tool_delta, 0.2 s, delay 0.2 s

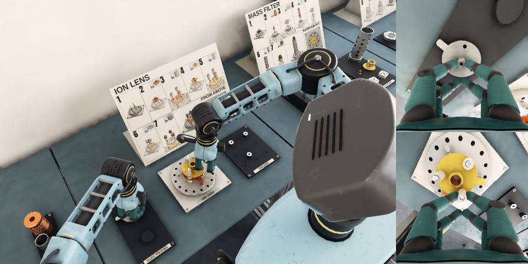R -1 800 520, 0 100 0, 26 0 97, 9, tips 18 -12 131, 19 13 131, -19 8 129, -19 -7 128. L -227 857 398, 0 100 0, 27 0 96, 10, tips 19 12 131, 19 -14 131, -19 -6 128, -19 6 128. Base. Camera 892, -3 77 63, 100 4 0

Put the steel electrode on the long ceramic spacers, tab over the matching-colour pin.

R499500504500500500491t500502499i500497498m500501500r500499500 L500500500500500500490t500490496i500515493m500507497r500493497 B500500500
